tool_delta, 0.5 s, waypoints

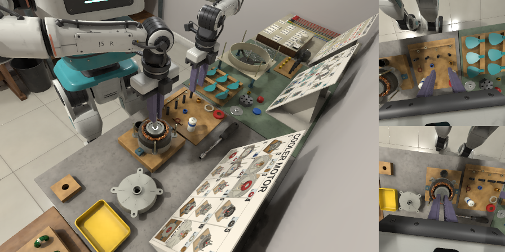R -39 498 444, 0 100 0, 66 0 75, 11. L 100 534 653, 0 100 0, 64 0 77, 40. Base. Camera 654, 10 76 64, 99 -13 0

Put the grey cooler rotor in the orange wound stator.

R500500510500500500489 L500500499500500499500 B500500500
